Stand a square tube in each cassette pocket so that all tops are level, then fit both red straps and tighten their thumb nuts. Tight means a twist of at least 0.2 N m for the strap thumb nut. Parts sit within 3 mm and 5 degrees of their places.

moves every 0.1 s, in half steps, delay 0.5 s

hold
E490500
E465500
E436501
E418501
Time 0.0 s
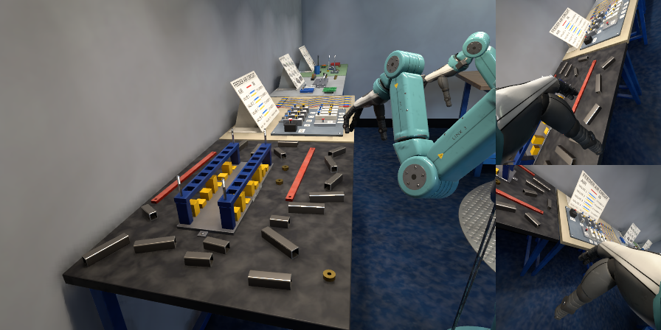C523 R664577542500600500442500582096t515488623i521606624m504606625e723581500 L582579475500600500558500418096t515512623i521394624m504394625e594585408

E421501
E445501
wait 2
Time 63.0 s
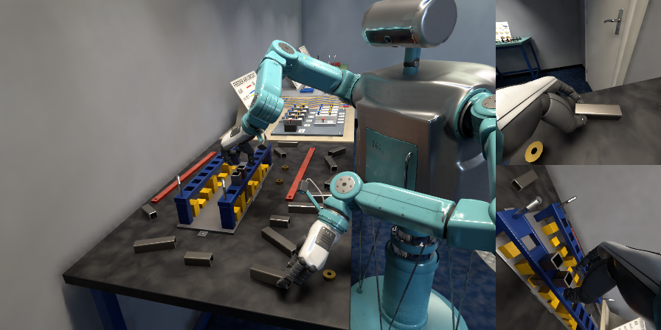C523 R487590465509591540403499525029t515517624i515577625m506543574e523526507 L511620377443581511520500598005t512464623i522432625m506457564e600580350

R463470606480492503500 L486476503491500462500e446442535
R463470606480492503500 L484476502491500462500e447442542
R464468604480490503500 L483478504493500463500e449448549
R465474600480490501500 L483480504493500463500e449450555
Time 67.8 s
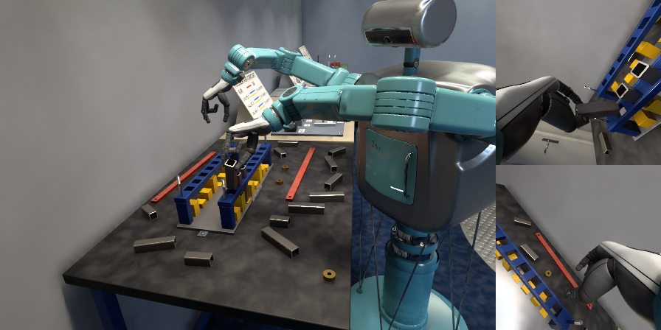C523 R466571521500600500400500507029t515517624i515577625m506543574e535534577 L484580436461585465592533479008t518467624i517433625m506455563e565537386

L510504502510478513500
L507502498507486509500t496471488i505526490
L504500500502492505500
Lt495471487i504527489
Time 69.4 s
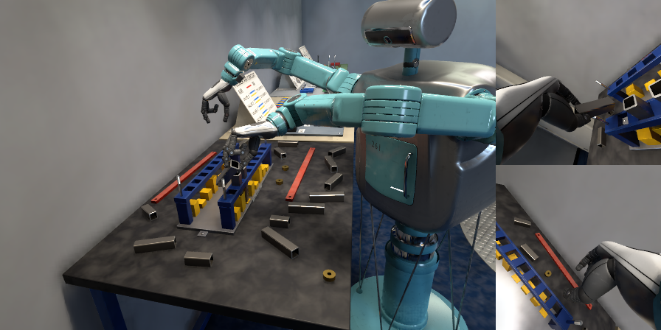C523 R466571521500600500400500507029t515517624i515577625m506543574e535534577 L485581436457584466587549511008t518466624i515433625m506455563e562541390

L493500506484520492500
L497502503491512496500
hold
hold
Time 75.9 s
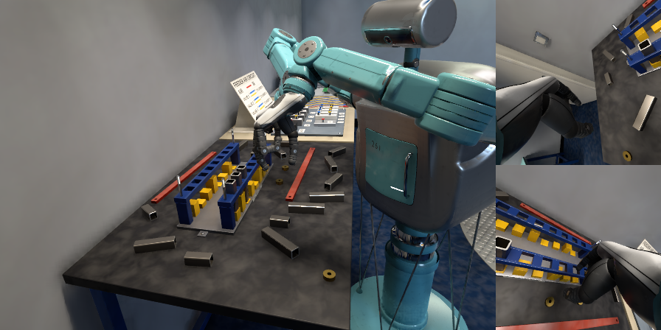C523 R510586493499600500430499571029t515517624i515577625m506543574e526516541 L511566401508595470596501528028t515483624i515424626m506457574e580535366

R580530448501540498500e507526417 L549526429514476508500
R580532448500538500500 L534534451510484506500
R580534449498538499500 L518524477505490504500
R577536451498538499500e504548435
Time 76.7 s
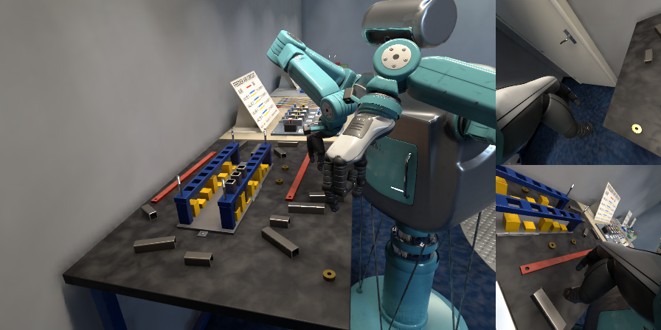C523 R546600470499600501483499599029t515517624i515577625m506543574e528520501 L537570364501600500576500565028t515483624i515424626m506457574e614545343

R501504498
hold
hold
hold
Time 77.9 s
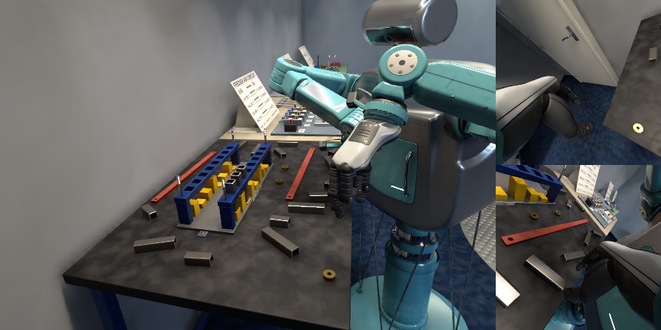C523 R561609461500600500510500600028t515517624i515577625m506543574e526538489 L538571363500600500575500567028t515483624i515424626m506457574e616545343

R500508500t500499500i499500500m500500501
Rt500497501m500500501
Rt500500501i500500501
Rt501513497i502487497m500500498
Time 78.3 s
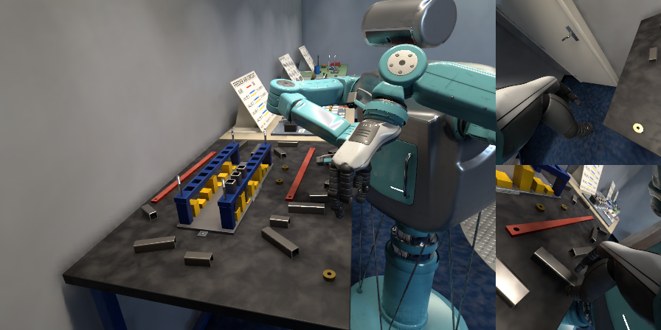C523 R560619460501600500509500600019t515523624i515571625m506543573e522553490 L538571363500600500575500567028t515483624i515424626m506457574e616546343

Rt500502500i500498500m500501500
Ri499501500m500500501
Rt500508498i500492498m500500499
Rt502519494i503482494m500500497
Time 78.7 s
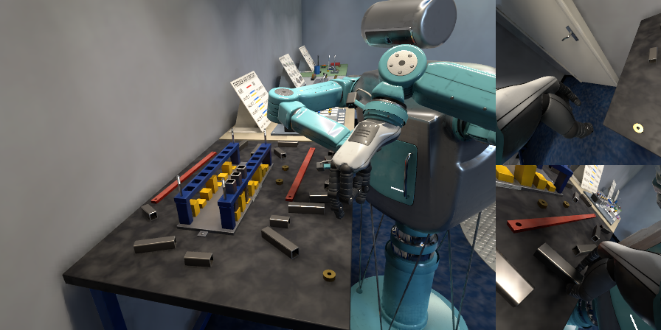C523 R560622460500600500509500600017t515524624i515569625m506543574e522557490 L538571363500600500575500567028t515483624i515424626m506457574e616546343

Rt502524492i504477492m500500497
Rm500500497
Ri503478492m500500497
Rm500500497
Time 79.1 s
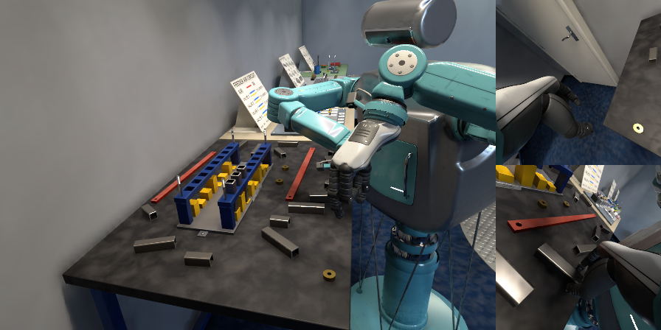C523 R560622460500600500509500600014t515527624i515567625m506544574e522557490 L538571363500600500575500567028t515483624i515424626m506457574e616546343

Rm500500497
Rm500500497
hold
Rm500500497
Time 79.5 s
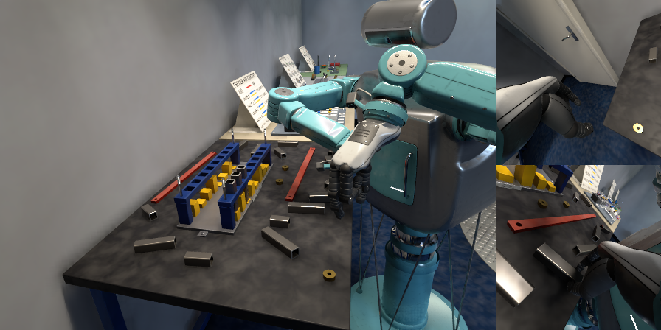C523 R560622460500600500509500600009t516530624i516564625m506544570e522557490 L538571363500600500575500567028t515483624i515424626m506457574e616546343

hold
hold
R500486500501500498500m500501499e498506506
R497472501500500496500
R493460502498500493500e492474516
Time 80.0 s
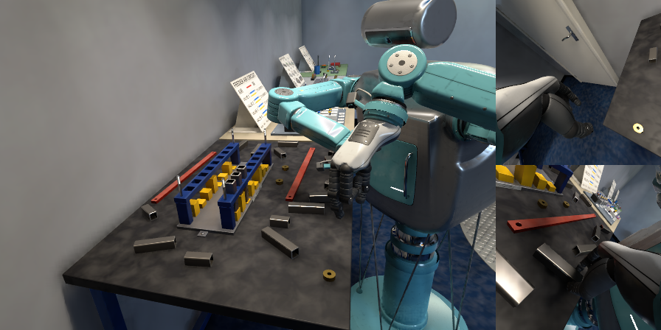C523 R560622460500600500509500600009t516530624i516564625m507544566e522557490 L538571363500600500575500567028t515483624i515424626m506457574e616546343

R489450502500500489500e494452515
R485446501501500487500e495444518
R482448502499500487500e495446524
R476452501497500486500t504522492e496450526
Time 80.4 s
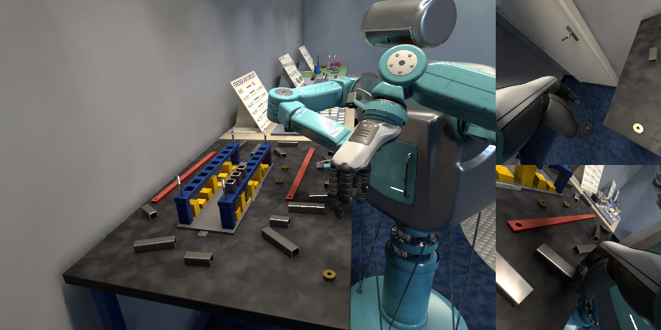C523 R560621460501600500509500600010t516530624i516564625m507544564e522558490 L538571363500600500575500567028t515483624i515424626m506457574e616546343

R471456502499500485500e493468529
R482472502500500489500e495486518
hold
R498498499
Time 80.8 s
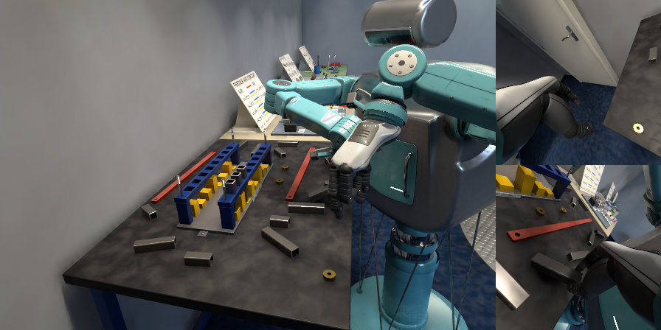C523 R558612461508600500509500600010t515530624i516564625m507545563e521550494 L538571363500600500575500567028t515483624i515424626m506457574e616546343

hold
hold
hold
R494476504502494501500t502525490i503475490e508466501 L492514514507502505500
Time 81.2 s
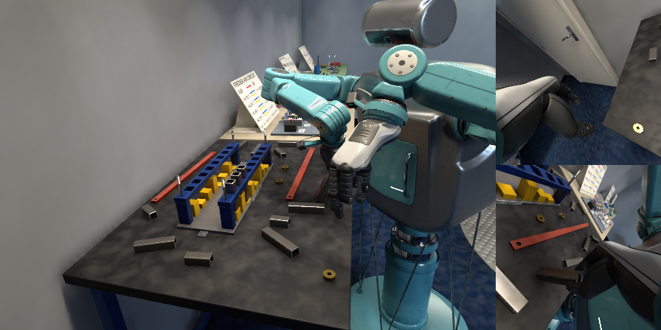C523 R554604461517599499509500600010t517530624i516564625m507545563e519543499 L538571363500600500575500567028t515483624i515424626m506457574e616546343

R483450511504486501500t503528489i504473489e517432507 L486532531513504511500
R461434523506476502500e523412518 L481552544519504518500
R441434537508466501500e528408528 L479566550526504523500
R427440545511462500500i505473488e531410536 L478576551529504524500
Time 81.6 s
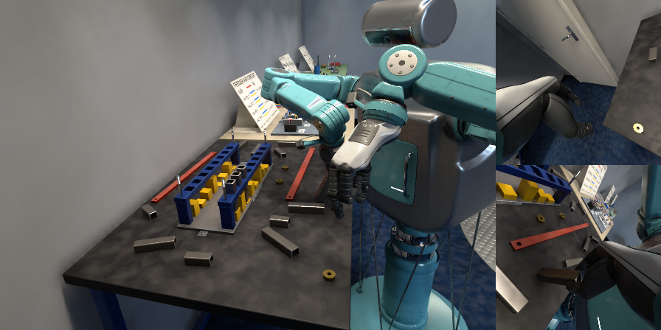C523 R553603461518598498509500600010t517530624i516564625m507545563e519543499 L538571363500600500575500567028t515483624i515424626m506457574e616546343

R424448548510462502500e533420536 L478578551529506524500
R420454551509462504500e529434541 L478578551529506524500
R417458554509460504500e526446544 L476580551530504522500
R415460553509460504500e518460548 L477582549532504523500
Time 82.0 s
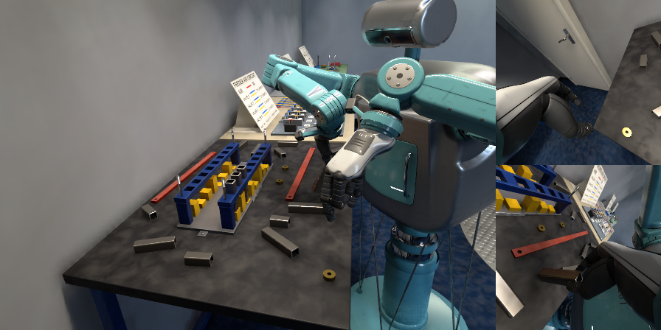C523 R549595464517599502499498600010t517530624i515564625m507545563e522532501 L535577369493599508576500565028t515483624i516424626m506457574e617549342

R418462552509460505500e522460547 L477580547529506524500
R418462552510460506500e531456546 L483572538526506521500
R417462554510460508500e527466553 L489558528520504514500
R417462554508460507500e513482565 L494536515512500509500
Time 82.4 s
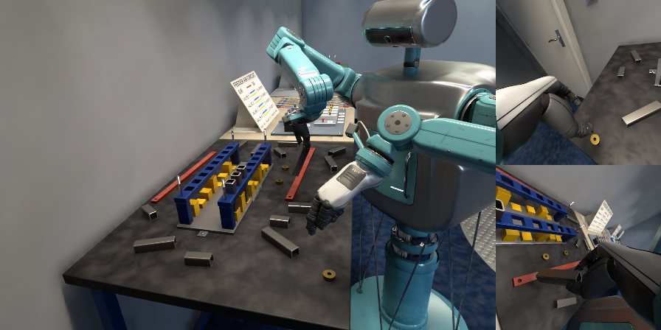C523 R533584474514598513473491596010t517530624i518564625m507545563e528515509 L529593380477593528578500562028t515483624i516424626m506457574e620557341

R417462554508460507500e502496574 L495516507505500504500
R416462555507460509500e497508580
R417464554505460508500e500512584 L500502500
R414470555505460508500e504516585
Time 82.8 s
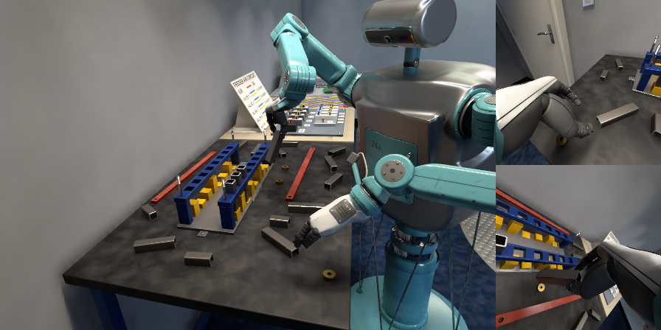C523 R518577484508597521450485586010t517530624i518564625m507545563e533506519 L525607390466582545580500560028t515483624i516424626m506457574e622567341

R416474555505462510500e496532588
R423490549505464510500e488548586
R434510543503468510500e485558578
R455524528502478507500e483556554
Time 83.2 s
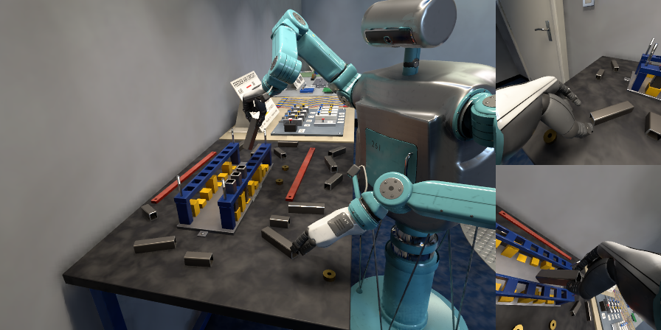C523 R498568497495596529427477565010t517530624i518564625m507545563e534505534 L523613393462577552581500559028t515483624i516424626m506457574e622570342

R477526515500488504500e483546532
R492518503e488528515 L501500498
R497508501e496510505
R500502500499500502500
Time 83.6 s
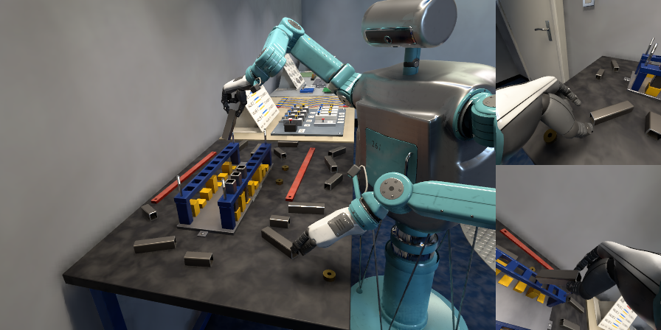C523 R481563508483594529414471542010t516530624i518564625m507545563e534511552 L523613393462577552581500559028t515483624i516424626m506457574e622570342

hold
hold
R502520501504502501500
R502538501507504503500t504528488
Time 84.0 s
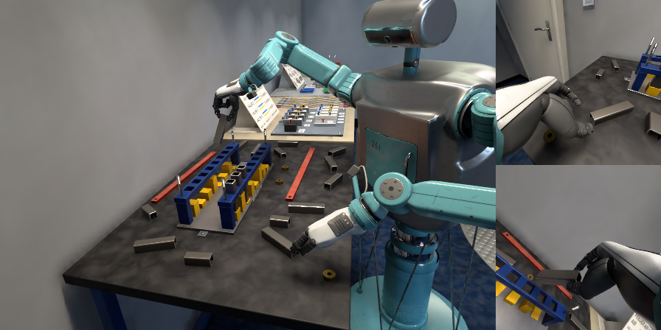C523 R474567512477593528411468532010t516530624i518564625m507545563e531520560 L523613393463577552581500559028t515483624i516424626m506457574e622570342

R503542499506504502500
R501534496503504503500
R501520498
hold
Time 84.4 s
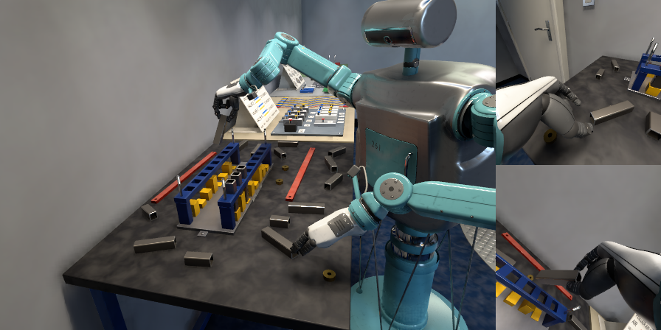C523 R474568512476593528411468532010t516530624i518564625m507545563e530520560 L523613393463577552581500559028t515483624i516424626m506457574e622570342

R502500501
hold
hold
hold
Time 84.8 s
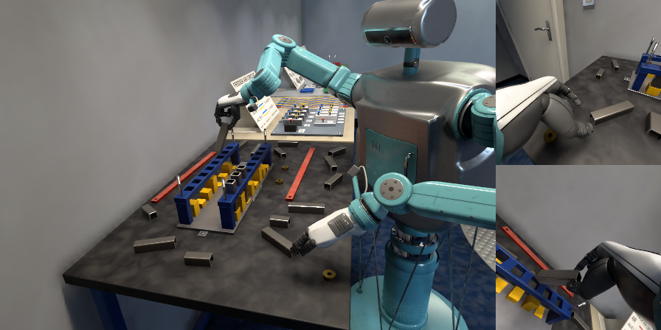C523 R475575512476592532413465534009t517530623i518564625m507545563e528522557 L523613393463577552581500559028t515483624i516424626m506457574e622570342

R500506500503500499500
R502512501503498499500t505528489
R502516501
R502514501
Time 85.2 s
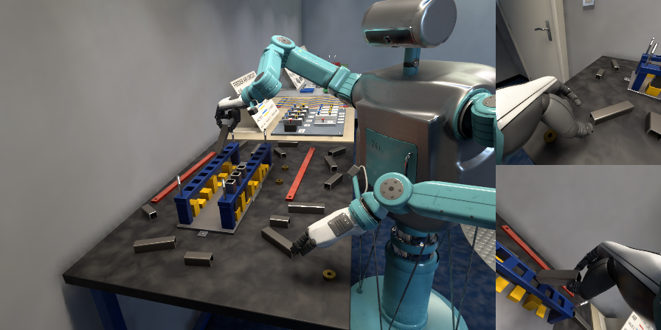C523 R475577512475591532413465534009t517530623i518564625m507545563e527523557 L523613393463577552581500559028t515483624i516424626m506457574e622570342

R504508501
R507502503
R510498506
R510498506501500498500
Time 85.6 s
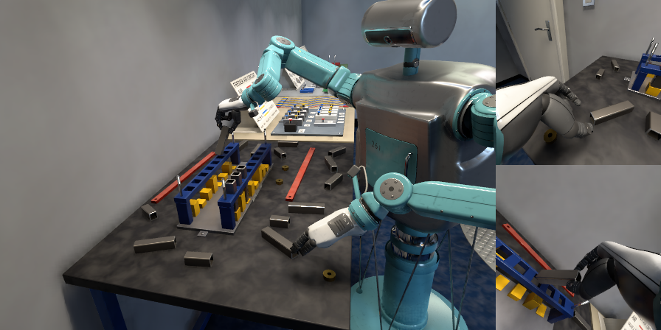C523 R475578512476591533412465533009t517530624i518564625m507545563e527523556 L523613393463577552581500559028t515483624i516424626m506457574e622570342

R499496497507500488500
R484494487514500475500
R471496480517500466500
R467498481518500464500
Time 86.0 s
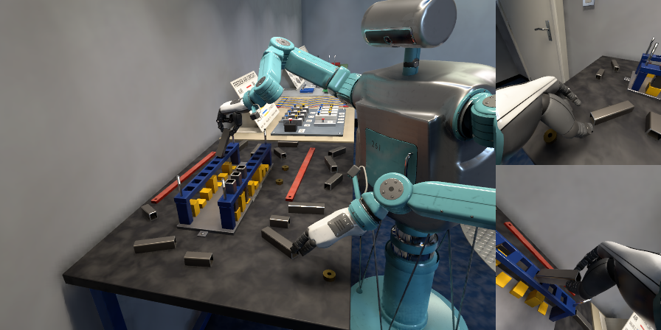C523 R476580513476591533412465533009t518530624i518564625m507545563e527524557 L523613393463577552581500559028t515483624i516424626m506457574e622570342

R467500481516500465500
R468502483515500467500
R477504487511500476500
R486508492508498486500
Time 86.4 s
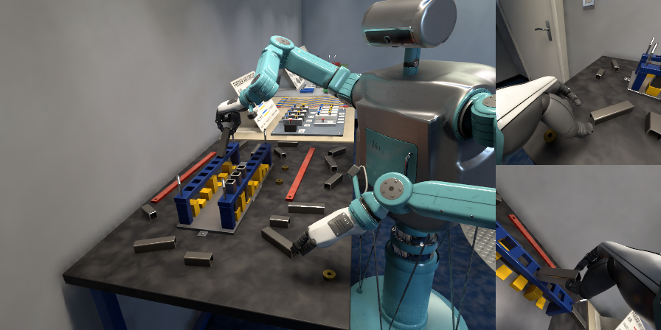C523 R476579512484591538409471531009t519530624i518564625m507545563e526523554 L523613393463577552581500559028t515483624i516424626m506457574e622570342

R493506497
R496506499
R498504499
R498502499
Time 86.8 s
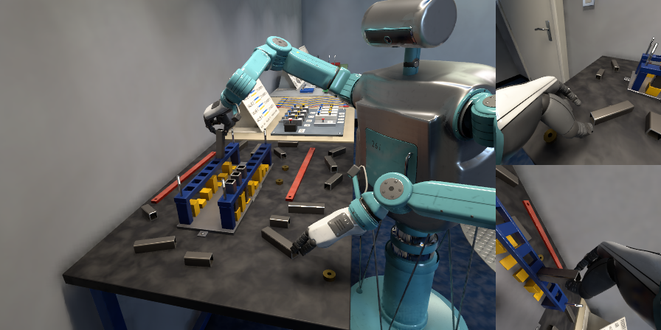C523 R469579509509586550405493529009t519530624i518564625m507545563e522523542 L523613393463577552581500559028t515483624i516424626m506457574e622570342

hold
hold
R498514499 L491506512t500498500i499502500
R496532499 L481514521t500496500i500504500
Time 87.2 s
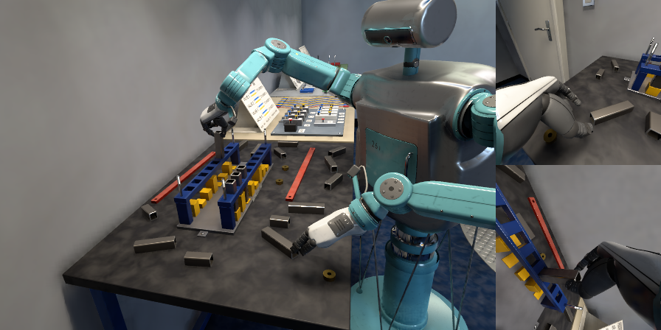C523 R468581508512585552404496528009t519530624i518564625m507545563e521524539 L523613393463577552581500559028t515483624i516424626m506457574e622570342

R496550499500502500500 L474528529499498502500t500498500i500501500
R498558499t501521493i501478492 L473536530t500496499i500505499
R500554500t500507498i500492498 L479536526t500499500i500502500
R500542500t501500500i501501500 L487532516t500496499i500505499
R500524500t501499500i501501500 L495520509t501490498i501510498m500500498
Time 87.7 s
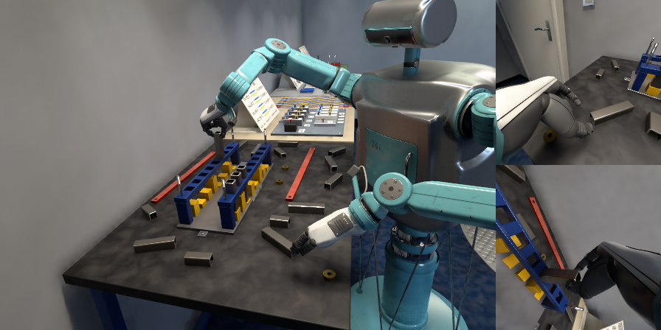C523 R468581508512585552404496528009t519530624i518564625m507545563e521525538 L523613393462577552581500559028t515483624i515424626m506457574e621571342

Rt501499500i501502500 Lt500499500i500501500m500500501
Rt501498500i501502500 Lt500496500i500504500m500500499
Rt500493500i501506500m500500502 Lt500500501i500501501m500500501
Rt498490500i499511500m500499506 Lt501486497i502514496m500500498
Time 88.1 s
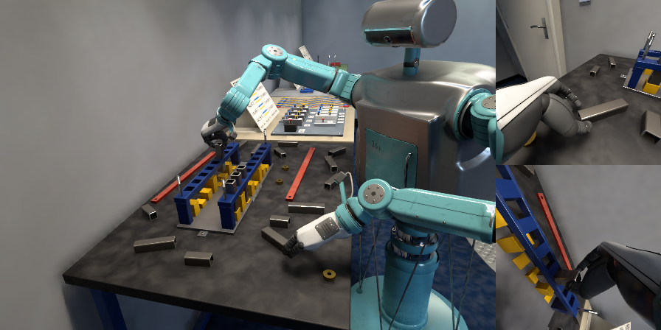C523 R467593508512585552404496529010t517529624i516564625m507545563e518530537 L518620400462577551580500559021t515479624i515428625m506457574e614576345

Rt497491500i498508500m500498507 Lt502475492i504525491m500500497
Ri498503500m500499507 Lt502472489i504527488
Rt498498500m500500505 Lt502472489i503528488m500500497
Ri499500500 Lt503472489m500500497
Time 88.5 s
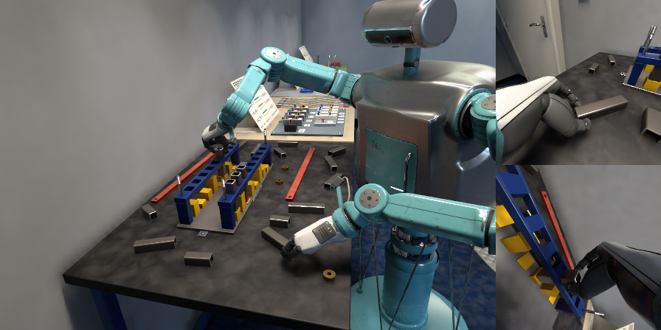C523 R467596508512585552404496529014t519528624i518567625m507545563e518531537 L517623401461577551580501559015t516474623i516433625m506457573e612578345

Rm500501502 Lm500500497
Lm500500497
hold
Lt505473489m500500497
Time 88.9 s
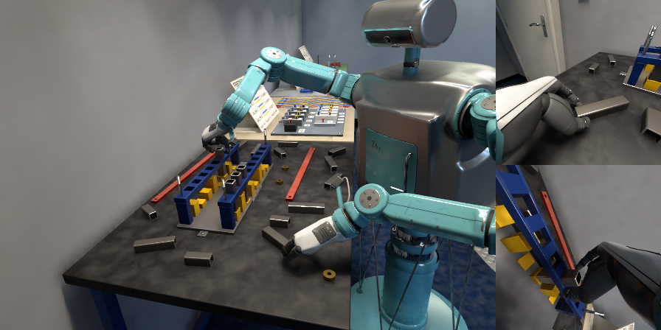C523 R467596508512585552404496529027t516518624i516577625m507543571e518531537 L517623401461577551580501560009t516471623i518437624m506457571e612578345

hold
hold
R502478501496498500500e508482507 L499488502495500496500t506473489i500528487m500499498
R502456501490494503500 L499474504488500491500
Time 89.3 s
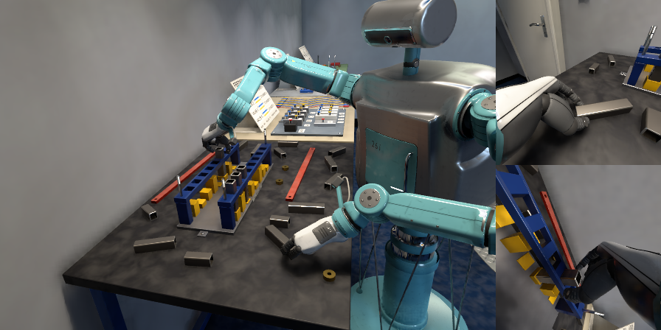C523 R467596508512585552404496529028t515517624i515576625m507544574e518531537 L517623401461577551580501560009t515470623i520437625m506457566e612578345

R504442501481490504500 L495462507480500486500
R509442504474484505500 L493460508472500478500e443458510
R517442500470482506500 L492460510468500477500t505472489i503527488m500499500e433452517
R527444497468482505500 L492462510468500477500
R534450494467482502500 L492464510470500478500
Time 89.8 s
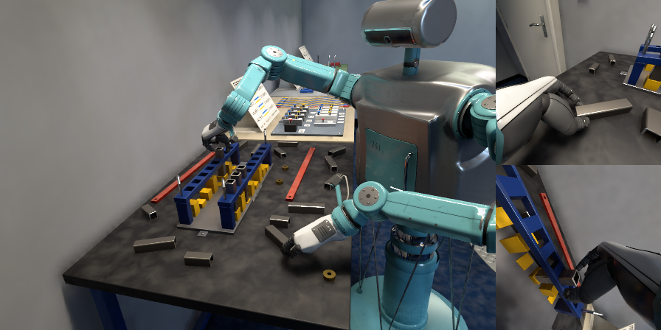C523 R467595508512585551404497528028t515517624i515576625m507544574e518530538 L517622401462578550580500560009t515470623i520437625m506456564e612577345

R539456494468482500500 L491466512470500478500
R542462492468482498500 L490468515468500477500i500528487
R544468491470482499500 L490470515468500477500
R540480492475484499500 L490472515468500477500
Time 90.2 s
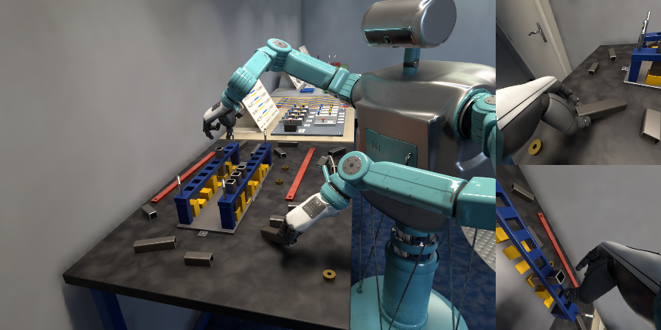C523 R469582507503594534402497517028t515517624i515576625m507544574e523525550 L516614402475591533580501560010t517470623i519437625m506455562e601570347

R531494493480488497500 L490474515470500478500t504472489i505526489
R517500496 L487478516470500478500
R507502498496498499500 L486480518470500478500
L486482518468500477500e452458567
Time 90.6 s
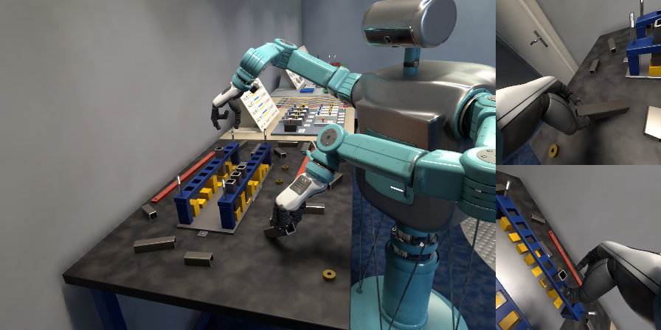C523 R477573505499599512400499505028t515517624i515576625m507544574e530526565 L515608403491599511580500559010t517470623i516437624m506455563e588561354

L488484519468500477500e457452573
L486486518468500477500t499473489i505527489e461454577
L487488516470500478500e468460578
L489484513473500481500e476460572
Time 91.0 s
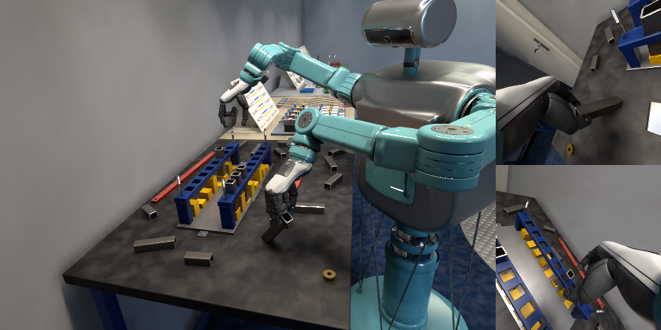C523 R483571503500600500400500497028t515517624i515576625m507544574e534529572 L513603406508599489580500559010t520470624i515437624m506455563e575554365

L490474503475502486500t498473489i505527488e486462557
L492454471484506498500e508460507
L496434438492510510500e531452458
R501498498 L499426418496510516500
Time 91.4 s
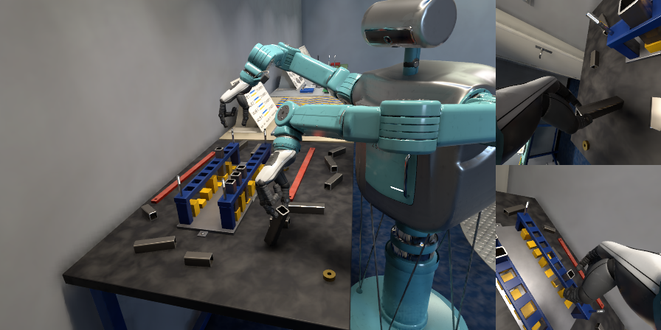C523 R483571503500600500400500497028t515517624i515576625m507544574e534529573 L511600409524591468580500560009t521470624i515437624m506455563e566545380

L499428414498510516500t498473489i504528488
L498430416499510514500
L498430416499510514500
L499432414496510516500
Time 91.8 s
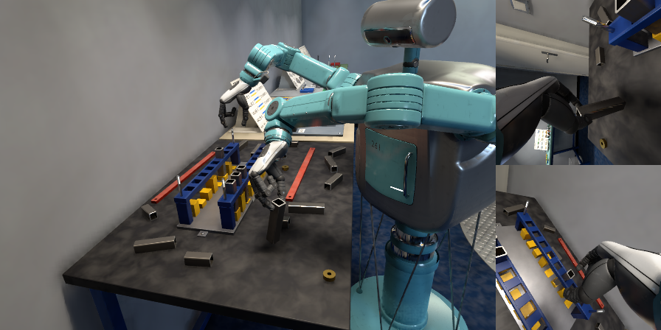C523 R483572503500600500400500497028t515517624i515576625m507544574e534529572 L509592405529584454582503557010t520470624i516436625m506455563e563537391

L498432411496510516500
L498434411498510516500
L499436414498510516500e559502448
L499444425497508514500t499473489i505529487e552508456
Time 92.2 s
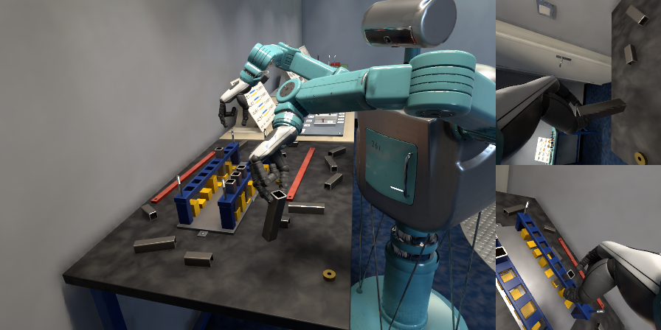C523 R483571503500600500400500497028t515517624i515576625m507544574e534529572 L509577387516586451585514551010t519470623i516436625m506455563e574529376

L499456435498506512500
L499472452498506510500
L500486468
L500494483499502504500
